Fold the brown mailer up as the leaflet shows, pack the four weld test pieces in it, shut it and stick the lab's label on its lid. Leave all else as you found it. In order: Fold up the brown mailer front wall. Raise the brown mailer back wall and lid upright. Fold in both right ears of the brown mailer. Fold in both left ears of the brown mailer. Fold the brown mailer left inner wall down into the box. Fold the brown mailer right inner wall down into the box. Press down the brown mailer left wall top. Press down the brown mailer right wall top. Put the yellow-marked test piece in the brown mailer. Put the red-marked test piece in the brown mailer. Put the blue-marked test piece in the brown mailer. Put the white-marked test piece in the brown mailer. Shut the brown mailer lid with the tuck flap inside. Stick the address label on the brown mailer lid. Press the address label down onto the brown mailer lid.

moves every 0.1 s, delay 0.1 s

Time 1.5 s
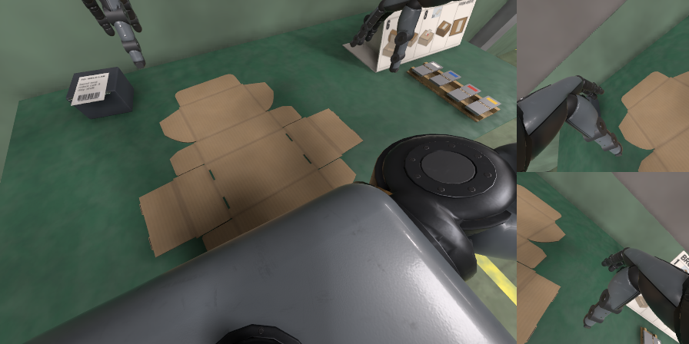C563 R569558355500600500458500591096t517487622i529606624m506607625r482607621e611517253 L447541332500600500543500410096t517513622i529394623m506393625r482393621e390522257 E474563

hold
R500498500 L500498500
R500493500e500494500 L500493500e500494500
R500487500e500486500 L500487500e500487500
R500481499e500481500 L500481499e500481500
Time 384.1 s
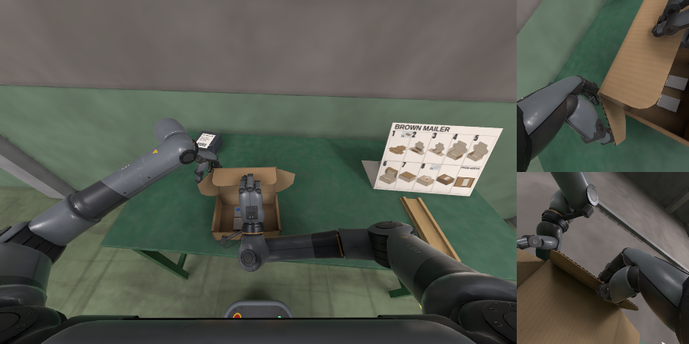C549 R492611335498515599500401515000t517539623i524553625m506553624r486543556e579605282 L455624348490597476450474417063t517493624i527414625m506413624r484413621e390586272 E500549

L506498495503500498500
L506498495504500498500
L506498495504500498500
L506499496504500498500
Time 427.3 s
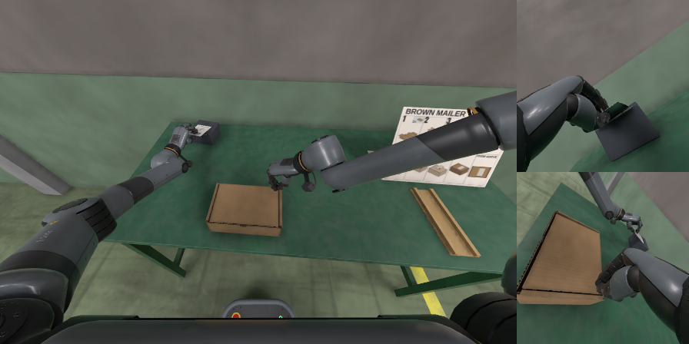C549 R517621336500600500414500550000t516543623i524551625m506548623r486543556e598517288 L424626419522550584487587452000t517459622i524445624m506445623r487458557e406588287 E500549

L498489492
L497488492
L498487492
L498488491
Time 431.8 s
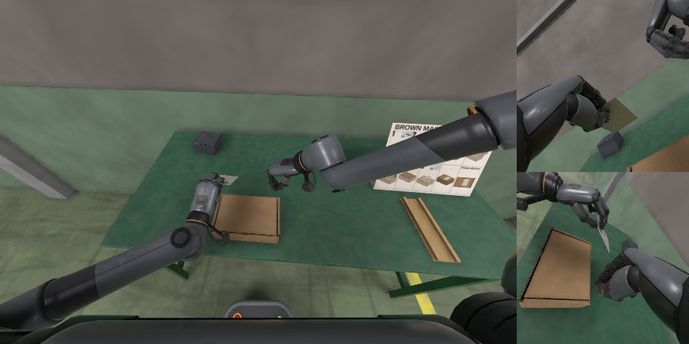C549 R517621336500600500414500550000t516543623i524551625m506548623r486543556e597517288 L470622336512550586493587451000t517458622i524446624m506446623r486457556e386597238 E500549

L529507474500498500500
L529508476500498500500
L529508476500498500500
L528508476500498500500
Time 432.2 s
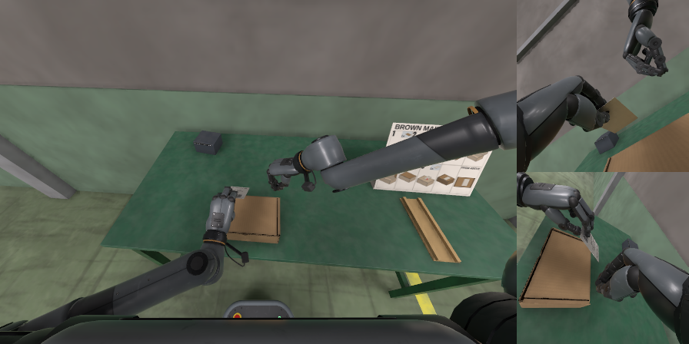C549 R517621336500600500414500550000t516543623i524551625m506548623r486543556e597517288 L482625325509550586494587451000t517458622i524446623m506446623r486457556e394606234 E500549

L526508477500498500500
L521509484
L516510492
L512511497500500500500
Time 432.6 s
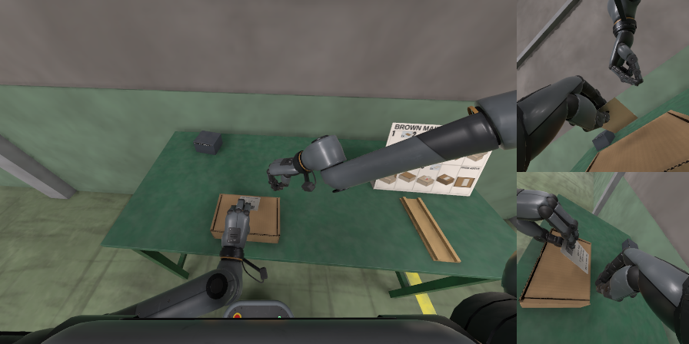C549 R517621336500600500414500550000t516543623i524551625m506548623r486543556e597517288 L492629318507550587495587451000t517458622i524446623m506446623r486457556e402613232 E500549

L511509497
L507505498
L502502499
hold
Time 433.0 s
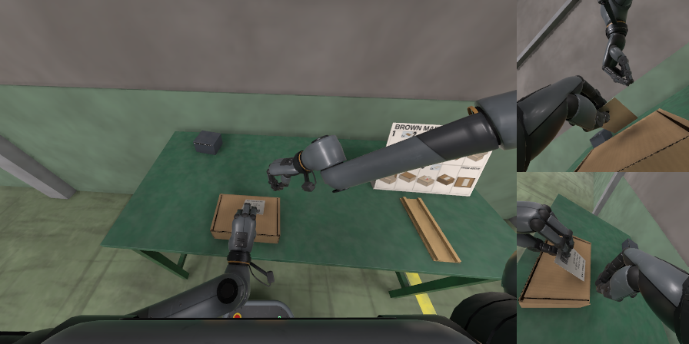C549 R517621336500600500414500550000t516543623i524551625m506548623r486543556e597517288 L495631318507549587495587451000t517458622i524446623m506446623r486457556e405615231 E500549

hold
hold
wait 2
L500499500
hold
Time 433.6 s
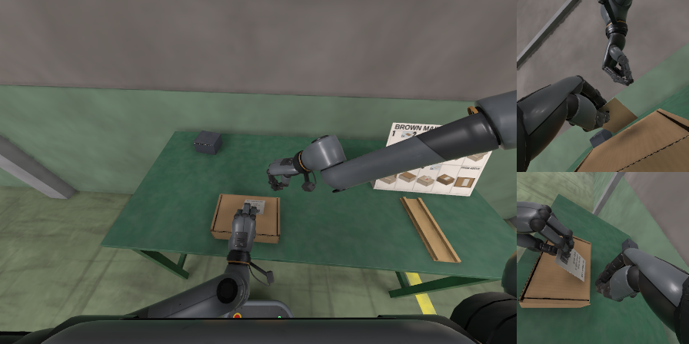C549 R517621336500600500414500550000t516543623i524551625m506548623r486543556e597517288 L495631318507550587495587451000t517458622i524446623m506446623r486457556e405615231 E500549

hold
hold
R496503501 L499502502500499500500
R492507501 L499504504
R491508502 L499504505500499500500
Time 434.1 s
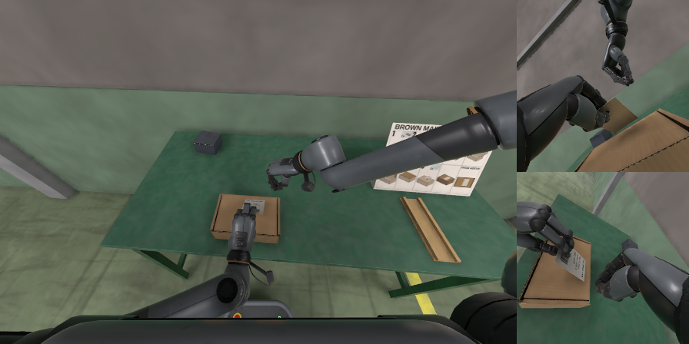C549 R516622336500600500414500550000t516543623i524551625m506548623r486543556e597519290 L494632318506550587496587451000t517458622i524446623m506446623r486457556e406615232 E500549

R491507503500500501500 L499504504500499500500e501501505
R490508502 L499504502
R489511500 L499504500
R488512501 L500503500
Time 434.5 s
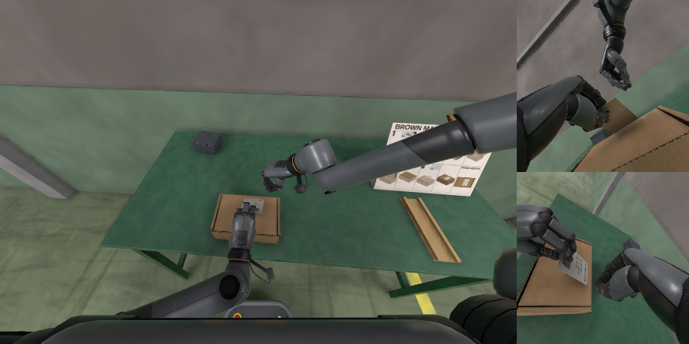C549 R512626337500600500414500550000t516543623i524551625m506548623r486543556e596524293 L494633320506549587496587451000t517458622i524446623m506446623r486457556e406615233 E500549

R487511501 L500503499
R487511502 L500503498
R488511502 L500505497
R488511501 L499505497
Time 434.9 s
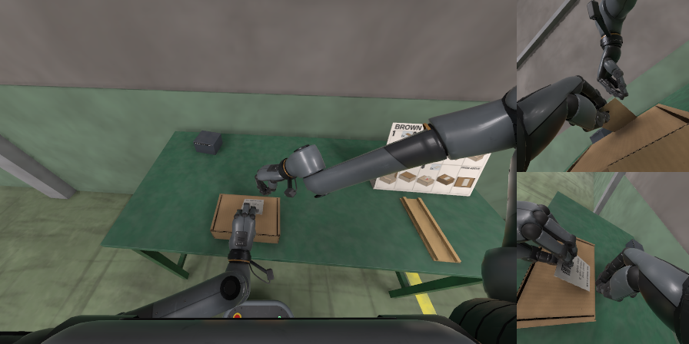C549 R506631337500600499414500550000t516543623i524551625m506548623r486543556e593530297 L494635319506550587496587451000t517458622i524446623m506446623r486457556e406616232 E500549

R488510501 L499505497
R489510500500500500500 L499505497
R489509500 L500505497
R491509501 L500506497
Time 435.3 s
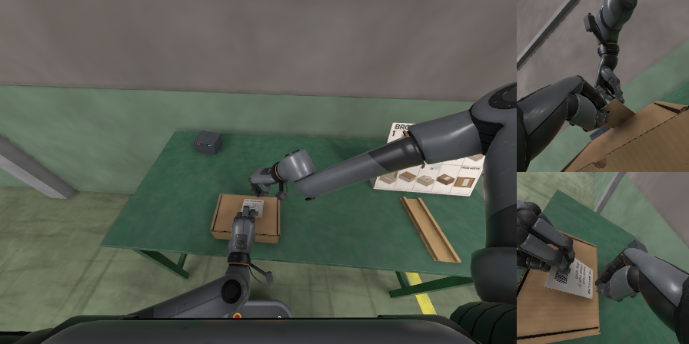C549 R501635338500600499414500550000t516543623i524551625m506548623r486543556e590536301 L494637318506549587496587451000t517459622i524446623m506446623r486457556e406616232 E500549

R494508500 L500507497
R495508499 L500507497
R495508499 L501506497
R494508499 L500506497
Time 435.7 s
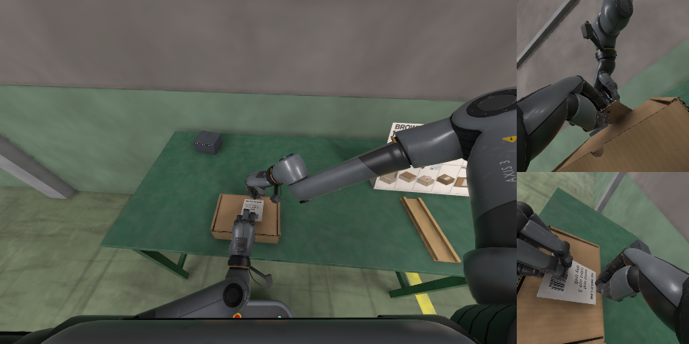C549 R498639338500600499414500550000t516543623i524551625m506548623r486543556e589540302 L494640316506549587496587451000t517459622i524446623m506446623r486457556e407616231 E500549

R494507500 L499506498
R496504500 L499504498
L500501499
hold
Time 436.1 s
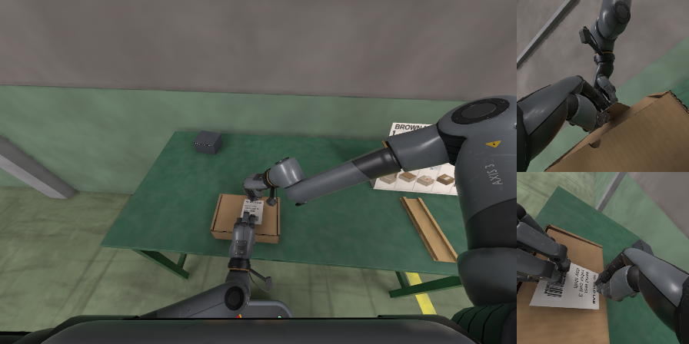C549 R496641338500600500414500550000t516543623i524551625m506548623r486543556e588543303 L494642316506549587496587451000t517459622i524446623m506446623r486457556e407616231 E500549

R501500500
hold
hold
R500501500
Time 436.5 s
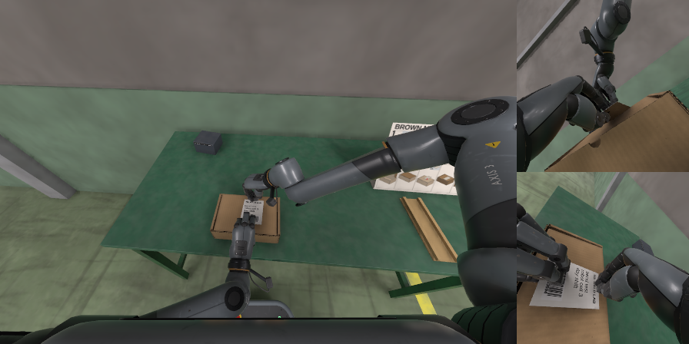C549 R496642338500600500414500550000t516543623i524551625m506548623r486543556e588543303 L494642316506549587496587451000t517459622i524446623m506446623r486457556e407616231 E500549

R500503500
R500504500
hold
R500501500
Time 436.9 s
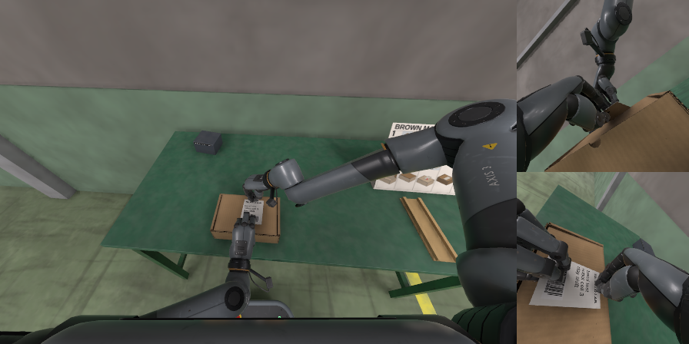C549 R497643338500600500414500550000t516543623i524551625m506548623r486543556e588544303 L494642316506549587496587451000t517459622i524446623m506446623r486457556e407616231 E500549

hold
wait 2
R500501499
hold
hold
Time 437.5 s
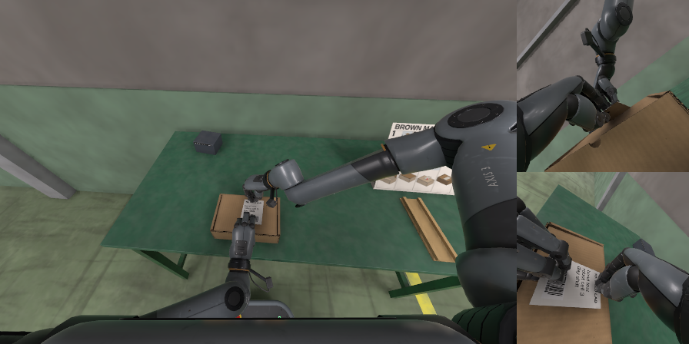C549 R496643338500600500414500550000t516543623i524551625m506548623r486543556e588544303 L494642316506549587496587451000t517459622i524446623m506446623r486457556e407616231 E500549

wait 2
R500501500
Lt501495498i500503499m500502499
L500499500t500499500i500501500m500501500
L500498500t500501500i500499500m500499500
L500498500t500501500i500498500m500498500
L500499498t500502500i500497500m500497500
L499499495t500502500i500497500m500497500
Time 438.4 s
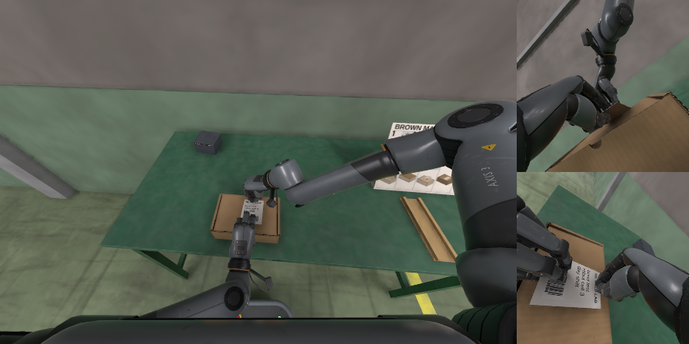C549 R496643338500600500414500550000t516543623i524551625m506548623r486543556e588544303 L494641316506550587496587451000t517462623i524445623m506445623r486457556e407616230 E500549

R500500500 L499499493t500503500m500497500
L499500493t500502499
L499500493
R500501500 L500500493t500502500i500498500m500498500r500502504
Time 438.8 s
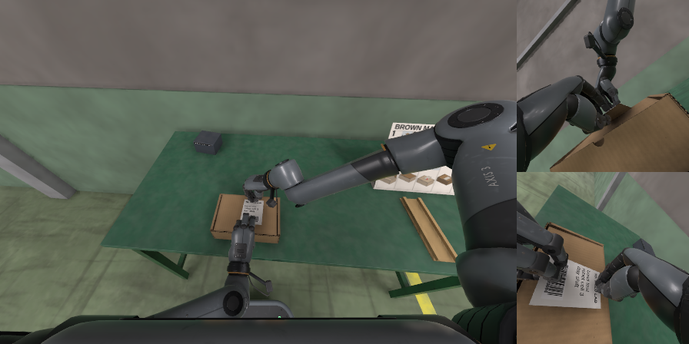C549 R497643338500600500414500550000t516543623i524551625m506548623r486543556e588544303 L493641313506550587496587450006t517464623i524443624m506442623r486457556e406615229 E500549

L499499492t500502501i500497501m500498501r500503506
R500500500 L498499490t500502501m500498501r500503506
L498499488r500500505
L498499488i500499500r500500504
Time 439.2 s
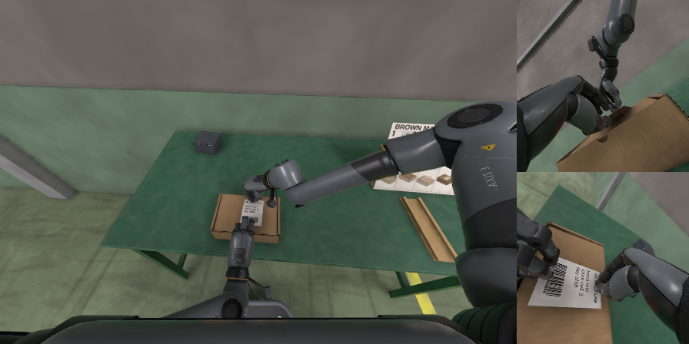C549 R496643338500600500414500550000t516543623i524551625m506548623r486543556e588544303 L493641309506550587496587451011t517467623i525440624m506440624r487460562e405614226 E500549

R500501500 L493497491t500501500i500499500r500500503e491493498
L484492495499502500500m500499500r500500502
L478488499499503500500r500500502
L476487501499503500500
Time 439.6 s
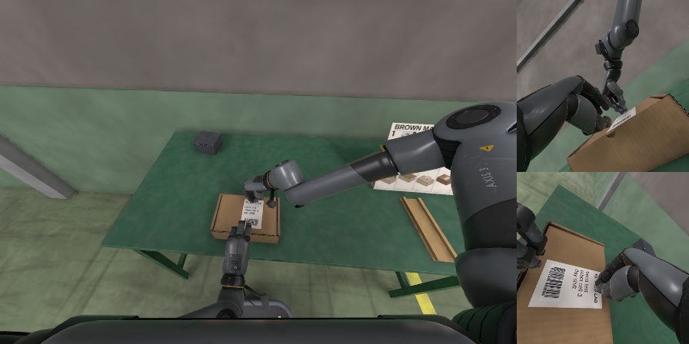C549 R496644338500600500414500550000t516543623i524551625m506548623r486543556e588545303 L488639305507550586495586450012t517468623i525439624m506439624r487460566e397609225 E500549

L473487504498504500500
R500500500 L466488508498504500500
L468490510499504500500
R500501500 L477493509499503500500
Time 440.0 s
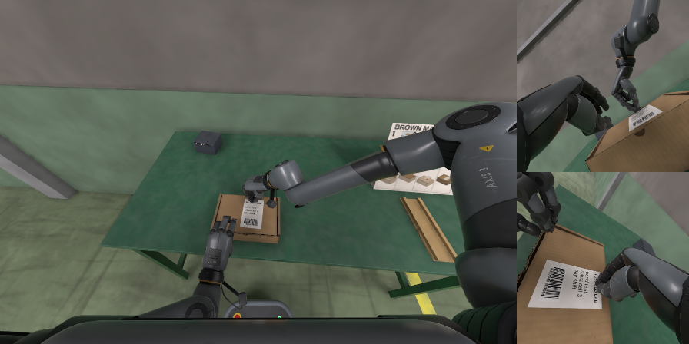C549 R496644338500600500414500550000t516543623i524551625m506548623r486543556e588545303 L475633308512553584492585448013t517468623i525439624m506438624r487460567e385595227 E500549

L484495507e490485495
L488495505499501500500e499494476
L493493505500502499500e516506445
R500500499 L489493505500502499500e539514416
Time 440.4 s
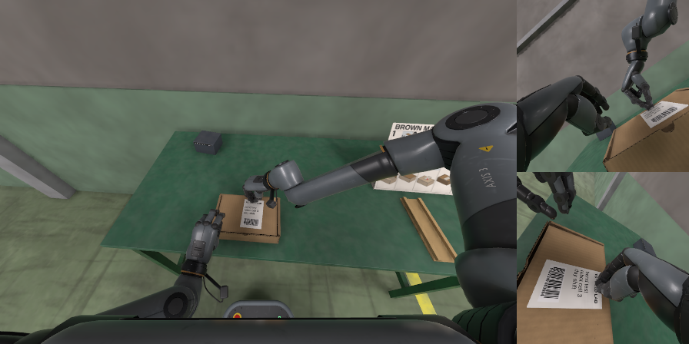C549 R496644337500600500414500550000t516543623i524551625m506548623r486543556e588545303 L469631311516554583491584447013t517468623i525439624m506438624r487460567e385592215 E500549

L480494505500502501500e563515405
L474496505499502502500e576512419
R501501500 L473497506e566509449
L472497511498501501500e542508478
